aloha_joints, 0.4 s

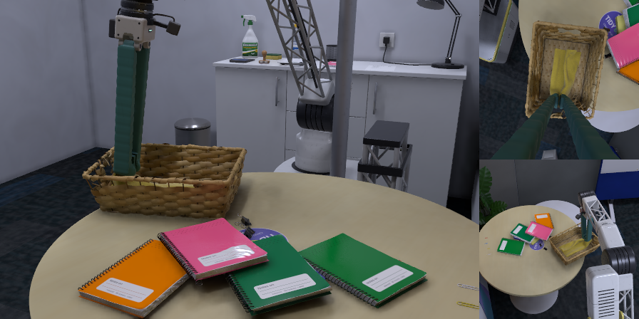R joints -83 34 72 -8 71 70, 236 950 816, 14 4 -99, -26 97 0, 2. Torso joints 136. Camera -399 1765 1146, 39 -87 -31, -91 -41 0
[-1.443, 0.595, 1.249, -0.138, 1.245, 1.221, 0.01, 0.136]

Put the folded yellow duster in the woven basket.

[-1.442, 0.581, 1.313, -0.140, 1.196, 1.227, 0.00, 0.136]
